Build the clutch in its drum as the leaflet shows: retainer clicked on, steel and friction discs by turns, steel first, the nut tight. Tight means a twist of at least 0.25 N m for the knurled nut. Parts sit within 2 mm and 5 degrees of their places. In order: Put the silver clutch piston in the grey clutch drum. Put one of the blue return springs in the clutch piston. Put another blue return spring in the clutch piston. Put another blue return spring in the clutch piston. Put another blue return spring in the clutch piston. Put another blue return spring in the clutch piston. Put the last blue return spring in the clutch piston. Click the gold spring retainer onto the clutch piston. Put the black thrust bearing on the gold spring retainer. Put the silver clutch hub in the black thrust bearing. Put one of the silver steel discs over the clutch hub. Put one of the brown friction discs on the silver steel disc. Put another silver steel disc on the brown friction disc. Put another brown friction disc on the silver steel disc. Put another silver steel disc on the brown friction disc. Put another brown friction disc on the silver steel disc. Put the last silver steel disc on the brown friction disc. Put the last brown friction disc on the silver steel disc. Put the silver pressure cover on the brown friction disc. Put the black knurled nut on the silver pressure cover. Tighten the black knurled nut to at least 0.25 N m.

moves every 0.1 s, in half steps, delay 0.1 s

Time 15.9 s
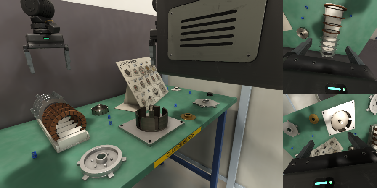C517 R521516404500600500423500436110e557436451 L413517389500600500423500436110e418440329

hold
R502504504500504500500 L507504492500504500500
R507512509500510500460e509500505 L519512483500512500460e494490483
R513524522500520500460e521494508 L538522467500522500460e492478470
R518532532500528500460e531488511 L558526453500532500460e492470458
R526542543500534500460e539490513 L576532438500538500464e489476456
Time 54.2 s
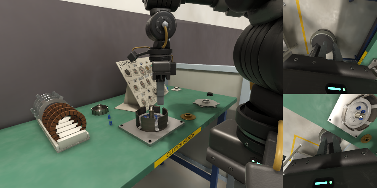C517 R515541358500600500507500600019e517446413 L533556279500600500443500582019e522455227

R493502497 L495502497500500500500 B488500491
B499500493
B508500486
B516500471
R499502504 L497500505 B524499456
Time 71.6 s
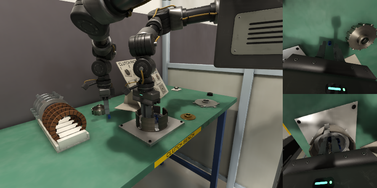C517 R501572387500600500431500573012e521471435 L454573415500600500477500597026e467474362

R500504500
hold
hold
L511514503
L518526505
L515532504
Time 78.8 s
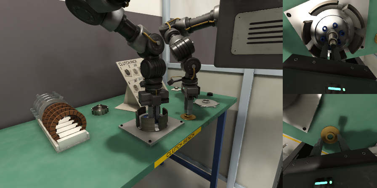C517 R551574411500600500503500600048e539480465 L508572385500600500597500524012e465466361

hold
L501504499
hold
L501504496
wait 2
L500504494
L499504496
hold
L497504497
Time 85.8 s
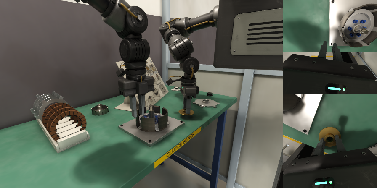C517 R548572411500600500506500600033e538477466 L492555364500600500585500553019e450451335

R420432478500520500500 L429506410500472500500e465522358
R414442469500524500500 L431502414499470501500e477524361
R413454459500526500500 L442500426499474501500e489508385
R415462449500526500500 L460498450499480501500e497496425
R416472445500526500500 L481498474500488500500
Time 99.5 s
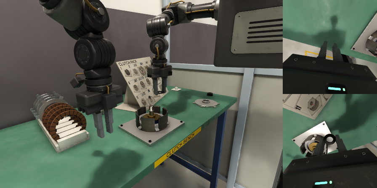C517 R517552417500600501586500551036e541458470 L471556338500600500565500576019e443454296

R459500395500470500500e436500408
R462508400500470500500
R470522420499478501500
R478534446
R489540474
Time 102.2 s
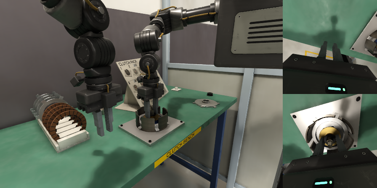C517 R507568392500600500572500569037e524471443 L471555340500600500565500576019e443454296

L469442566
L465434573
R500496500 L463432577
R500482500 L463430577e519446551
R500466500 L462428579
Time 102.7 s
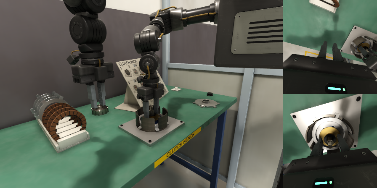C517 R507568391500600500572500569047e523471442 L463540358500600500565500576019e445443305

R501446501 L465432576
R501430501500502500500 L469438569
R508426511500512500500 L477454551
R519432526500526500500e517430526 L484470535
R537448550500534500500e529430544 L491488517499498501500
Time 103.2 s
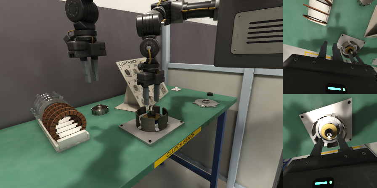C517 R508552393500600500576500565047e524461445 L455525374500600500565500576019e450432317

R551462570500536500500e543446567
R561474583499536499500
R562478584499534499500
R557480579500532497500 L501498501
R550480572501530499500
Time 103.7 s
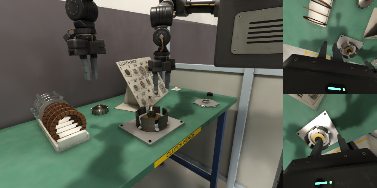C517 R521544411499600500592501539047e536449462 L454524376500600499565501576019e451431319

R535484553501522499500
R521488533500514500500
R511494514500508500500
R504498504
hold
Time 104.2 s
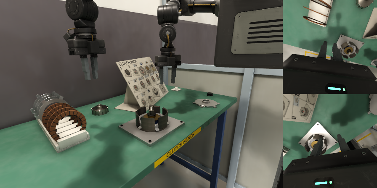C517 R528541421499600500597501525047e546446473 L454523376500600499565501576019e451431319

hold
hold
B498500503
B492500514
L501500499 B484500529
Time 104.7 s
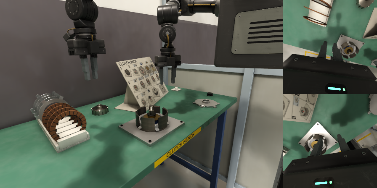C517 R528541421500600500597500525047e546446473 L454524375500600499564501577019e451431319

L503498492 B476499545
R502496490 B469498558
B464498567
L502498496 B461497571
B460497574
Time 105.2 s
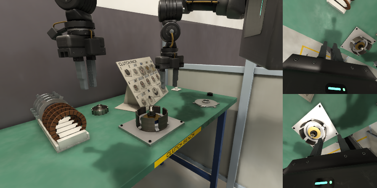C517 R527541400500600500590500543047e537446457 L464524340500600499549501587019e469431289

B460497572
B462497567
B466498559
B472498548
L498502505500500500500 B480499535
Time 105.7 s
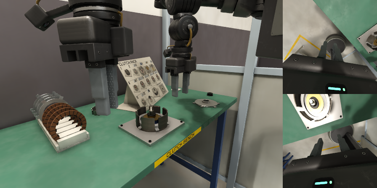C517 R533541373499600500577500564047e527446430 L486523300500600500525500597019e504431250

L495502506 B488499520
R495504506 L493502506 B497499508
R496502507 B508500508
R497502505 B520500517
B531500528
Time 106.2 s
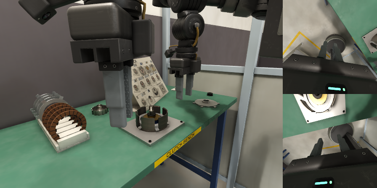C517 R532541368499600500572501569047e524447423 L491523292500600499519501598019e515431241

R492502494 B541501538
R492502494 B549502547
L497502496 B556502553
B561503555
B565503559
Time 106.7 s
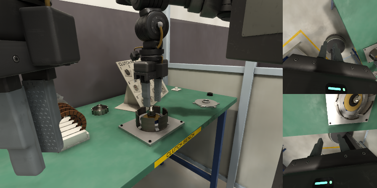C517 R502541353500600500561500579047e489447408 L473523272500600499504501600019e506431227

L502500498 B567504561
B565504560
R500500496 B562503557
L502500498 B557503550
B550502546
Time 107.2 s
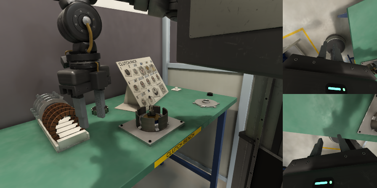C517 R465541326500600500542500591047e441447376 L454524239500600500482500598019e497431203

B542502538
B533501529
R504498503 B522501519
B510501508
L504496507 B502500499
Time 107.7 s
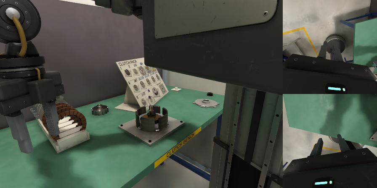C517 R448541308500600500531500595047e416447353 L447524221501600500471500596019e494431189

R506496508 L504494507 B499500490
R503498507500500500500 B499500483
B500500476
B500500470
L496502501 B500500463
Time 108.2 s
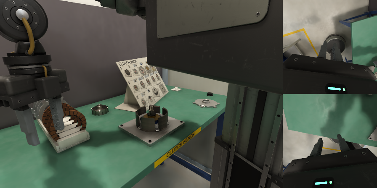C517 R448541314500600500536500593047e417447358 L443523228500600500476500597019e488431191

B500500457
B500500451
B500500445
R500500502 L500500502500502500500 B500500440
B500500435
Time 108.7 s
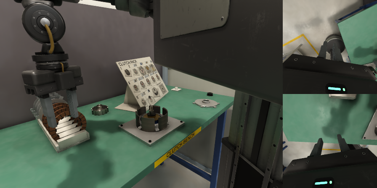C517 R449541332500600500553500585047e425447379 L428523248500600500494500600019e468431203

B500500431
B500500426
L500498502 B500500423
R502500502 B500500420
L500500502 B500500418
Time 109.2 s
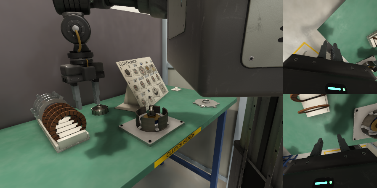C517 R457541358500600500573500568047e446447409 L414523283500600500521500598019e440431228

B500500415
B500500416
B500500414
B500500414
B500500415
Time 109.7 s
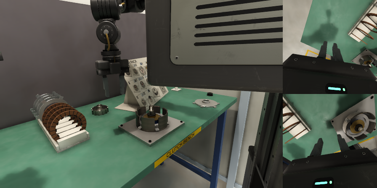C517 R474541384500600500591500542047e479447437 L410524326500600500551500586019e418431266

B500500415
B500500418
B500500420
B500500424
B500500427
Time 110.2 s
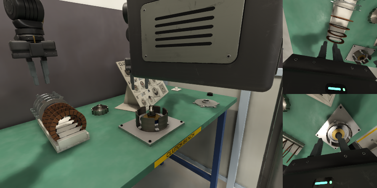C517 R498541404500600500599500512047e519447452 L419524368500600500574500567019e408431308

B500500433
B500500437
B500500441
L499500497 B500500447
B500500453
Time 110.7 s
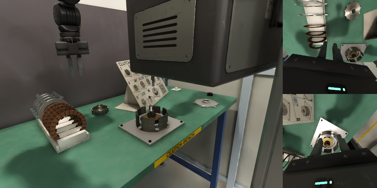C517 R520541413500600500599500488047e553447455 L435524397500600500588500547019e410431342

B500500459
B500500466
B500500473
R498498499 L499498497 B500500480
B500500486
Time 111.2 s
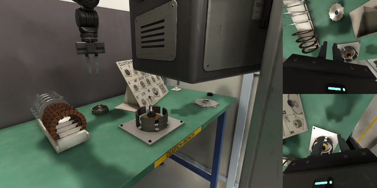C517 R533541416500600500597500475047e573447453 L446524411500600500594501535019e415431362

R496500499 L497500497500498500500
hold
hold
hold
hold
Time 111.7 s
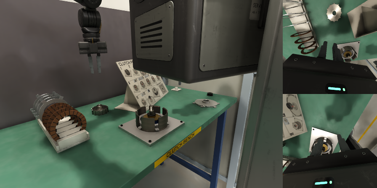C517 R534541416500600500596500474047e576447452 L447524412500600500594501534019e416431365

hold
R517506511500500500510 L497516510500496500500
R537514523 L492534521500492500527
R561522541 L487558538500488500500
R578528554 L482572553500486500500
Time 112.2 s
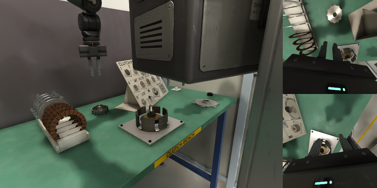C517 R538543419500600500597500474057e580448453 L446528415500600500592500538019e416434366

R592530563 L479582563500482500500
R600530565e626524504 L478584569502482501500
R598530564e628520496 L479586565502480501500
R594530563e620522487 L480590555502482501500
R596532562e621526479 L485590537502484501500
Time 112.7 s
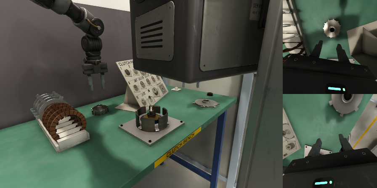C517 R562550435500600500597500474057e609454455 L441549431500600499585500552046e423450377

R597532560e612522473 L490584520502490501500
R593538559 L496566507502494501500
R585544558 L498542501
R569558543 L498524499
R548564529
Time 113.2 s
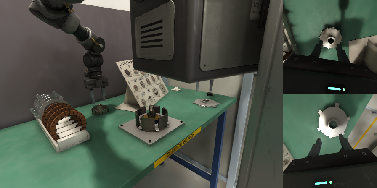C517 R585561450500600500596500474057e636461449 L439566434500600500582500558046e427464382

R525560514 L500504500
R508546507 L498502499
R499526502
hold
hold
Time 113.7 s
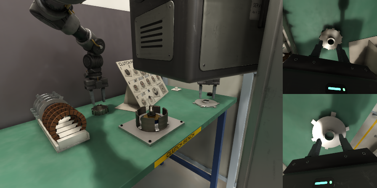C517 R590572453500600500597500474057e640469447 L439567435500600500582500558046e427465383

hold
hold
L501516504
L502530509
L500536506
L499528504
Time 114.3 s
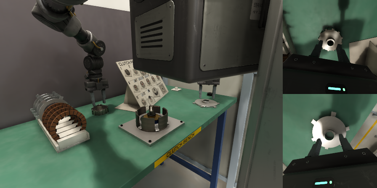C517 R590572453500600500597500474057e640469447 L439570435500600500582500558046e429468383

L500518500
hold
hold
L501500498500500500460
L500500500500500500460
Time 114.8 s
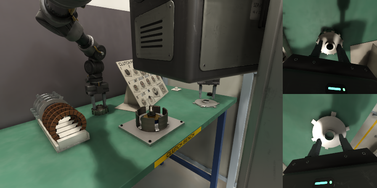C517 R590572453500600500597500474057e640469447 L439574436500600500582500558046e430471384

L500500500500500500460
L500500500500500500468
L500496500
L501478498
L504458493
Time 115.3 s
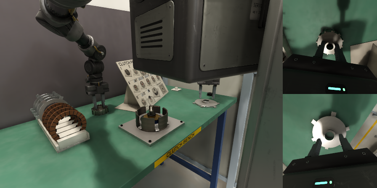C517 R590572453500600500597500474057e640469447 L439574436500600500582500558031e430471384

L516444473500502500500
Re499500502 L532440447500504500500e464446475
L552448430500508500500e463448470
Re498494501 L568456424500510500500e477460479
R501500498 L582462426498512499500e489468488
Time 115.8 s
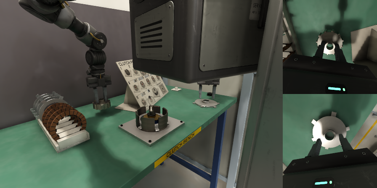C517 R590572453500600500597500474057e640469447 L446562425500600500584500555031e423460379

L588460436498514499500e506472502
L593462440498516499500e519476512
L598460443500516500500e530474519
L599460446500516500500e537470523
L598460450498516499500e546470528
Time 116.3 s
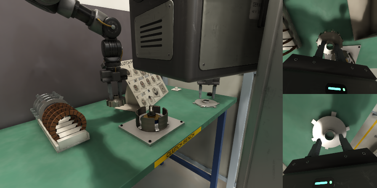C517 R590572453500600500597500474057e639468447 L469552409499600501590500543031e424453379

L601464453499518498500e559476534
L603466455498518499500e570474537
L603470455500520500500e574482538
L599476454500520500500e581484536
L585486460500516500500e576488531
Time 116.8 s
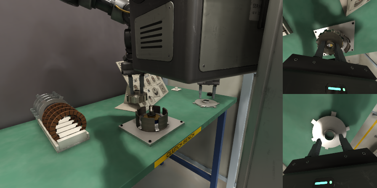C517 R590572453500600500597500474057e640468447 L495544397500600500596500528031e440447388

L568502466498512499500e565502526
L539514480e541516516
L517522492e520522510
L502518499e507516504
L501508498e499508502
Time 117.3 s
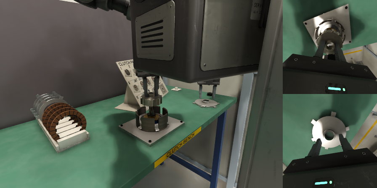C517 R590572453500600500597500474057e640468447 L507547392499600500598501522031e453449394

L501500498e500502500
hold
L500498500
hold
hold
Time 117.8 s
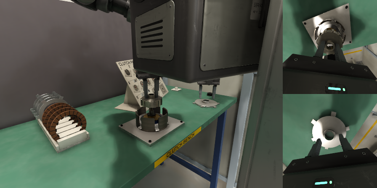C517 R590572453500600500597500474057e640468447 L507548392500600500598500522031e453450394

hold
hold
L501506498500502500500
L500518500
L500524500
L500524500
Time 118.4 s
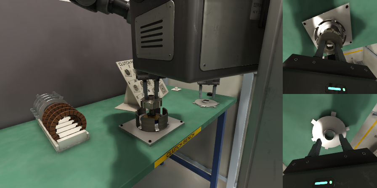C517 R590572453500600500597500474057e640468447 L507550392500600500598500521031e453452394

L500522500
L500518500
L501516498
L501516498
L500516500
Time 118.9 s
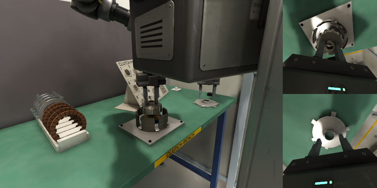C517 R590572453500600500597500474057e640468447 L507556392500600500598500521031e454457395

L500516500
L502516501
L502516499
L501516498
L501516498
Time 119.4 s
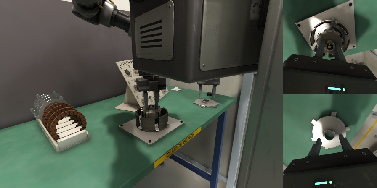C517 R590572453500600500597500474057e640468447 L507561392500600499598500521031e454462396

L500516500
L500512500
L500506500
hold
hold
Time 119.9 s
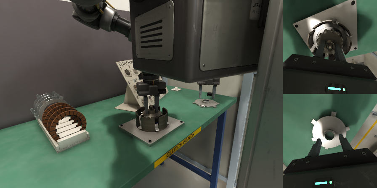C517 R590572453500600500597500474057e640468447 L507565392500600500598500521031e454465396

L500496500
hold
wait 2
R492486498500494500500 L501500498500500500514
R485472495500486500500
R473452492500478500500
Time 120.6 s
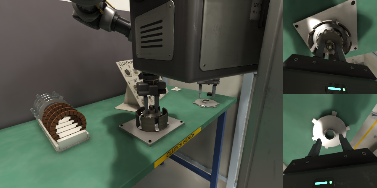C517 R589571452500600500597500476057e639468447 L507565392500600499598500521038e454465396

R463436491500470500500
R455418491500466500500
R450410492500464500500 L498496499
R450408492498464499500e460436509 L500482500
R448406491498464499500 L500466500
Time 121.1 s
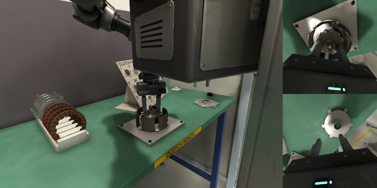C517 R579552450500600500600500504057e634458449 L507564392500600499598500521045e454465396

R449406489500464500500 L498450499502506501500
R449408489500464500500e459428498 L490442499500512500476
R455416491501466498500e457428496 L469442499500524500500
R459428492499468498500e462440495 L439450501500532500500
R469450493498476499500e473458494 L410458503500536500500
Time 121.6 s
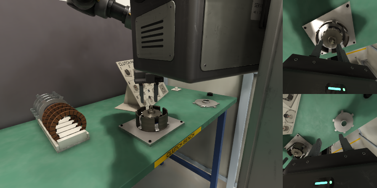C517 R567529448500600500594500534057e624440450 L503551392499600500600501509037e451455394

R478468496500484500500e485466494 L393466504500534500500
R490484499 L388468505498530499500
L391470503498526499500
L388472505500526500500
L386476504500524500500
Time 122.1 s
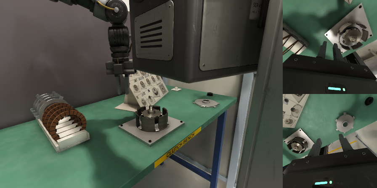C517 R563523448500600500590500544057e620433449 L476543393500600500598500482021e427445380

L384476505500524500500e428478420
L386474504500524500500e438478421
L386476504500524500500e444478421
L384478505499522502500e449486425
L386480504501524502500e458492431
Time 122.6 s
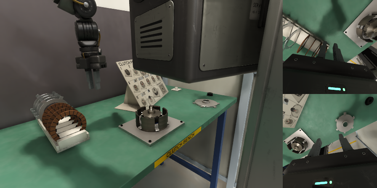C517 R563524448500600500590500543057e620433449 L446537394501600500592499462021e408440359

L387482502501524502500e466492438
L384484503500526500500
L381486507500530500500
L383496507500534500500
L396506507499534502500
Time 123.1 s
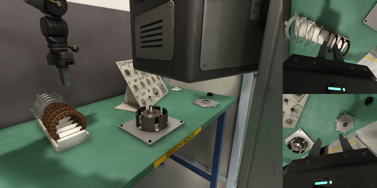C517 R563523448500600500590500543057e620433449 L417532396501600500581499441021e399439343

L422524504499530502500
L451536504501522502500
L480540503e491536502
L496534501
L502522499500500500500
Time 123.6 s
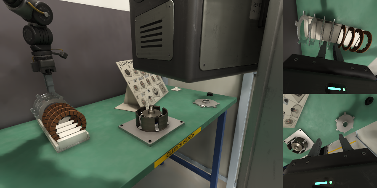C517 R563523448500600500590500543057e620433449 L402540397500600500568500427021e396444341

L502510499
L502504499
hold
hold
L500500500
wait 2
L501512498
